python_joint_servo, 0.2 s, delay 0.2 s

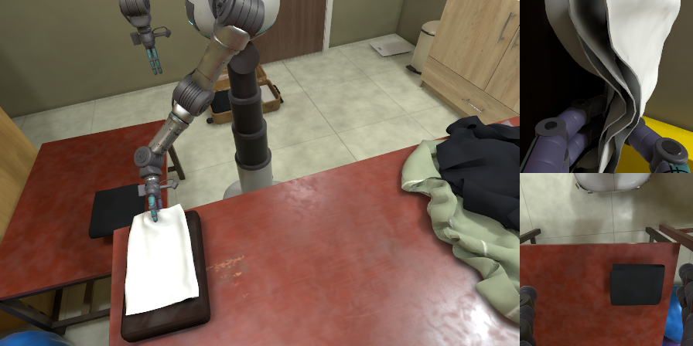R joints 138 3 39 122 -52 -35 -15, 253 -50 1040, 0 0 -100, 0 100 0, 83, tips 0 -50 96, 8 49 97, -8 49 97. L joints 34 -10 -129 33 -116 55 113, 353 354 812, 9 88 -47, 5 47 88, 1, tips 0 9 98, 8 -4 98, -8 -3 98. Torso joints 438. Camera 167 888 1472, -14 -66 -74, -95 29 -8
right.servo_j([2.401, 0.057, 0.679, 2.132, -0.907, -0.618, -0.258])
right.gripper.move(0.083)
right.move_thumb(0.000, -0.050, 0.096)
right.move_index(0.008, 0.049, 0.097)
right.move_middle(-0.008, 0.049, 0.097)
left.servo_j([0.597, -0.174, -2.255, 0.578, -2.019, 0.968, 1.967])
left.gripper.move(0.001)
left.move_thumb(0.000, 0.009, 0.098)
left.move_index(0.008, -0.004, 0.098)
left.move_middle(-0.008, -0.003, 0.098)
torso.move(0.438)

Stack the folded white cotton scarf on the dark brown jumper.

right.servo_j([2.398, 0.054, 0.677, 2.132, -0.909, -0.615, -0.256])
left.servo_j([0.564, -0.177, -2.347, 0.631, -1.908, 0.985, 1.920])
left.gripper.move(0.011)
left.move_thumb(0.000, 0.014, 0.095)
left.move_index(0.008, -0.014, 0.096)
left.move_middle(-0.008, -0.014, 0.096)
torso.move(0.439)
